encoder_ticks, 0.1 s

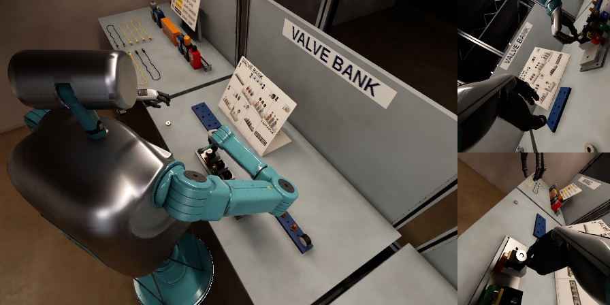R joints 51 39 -72 117 38 -62 31, 413 -65 112, 2 1 -100, 71 70 2, 0, tips 16 43 123, 24 56 125, 6 54 124. L joints 6 48 -7 112 80 -42 -53, 480 258 173, 50 -19 -84, -45 78 -44, 35, tips 15 -22 124, 24 -71 125, 7 -72 126. Torso joints 408. Base. Camera -153 -455 977, 53 30 -79, 50 -87 0
2632,2486,1230,3380,2481,1344,2399,0,16,43,123,24,56,125,6,54,124,2118,2595,1971,3317,2959,1571,1448,35,15,-22,124,24,-71,125,7,-72,126,408,0,0,2048

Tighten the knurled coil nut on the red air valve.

2632,2487,1230,3380,2482,1344,2398,4,15,37,124,24,56,125,6,55,125,2118,2595,1971,3318,2957,1571,1449,35,15,-22,124,24,-71,125,7,-72,126,408,0,0,2048
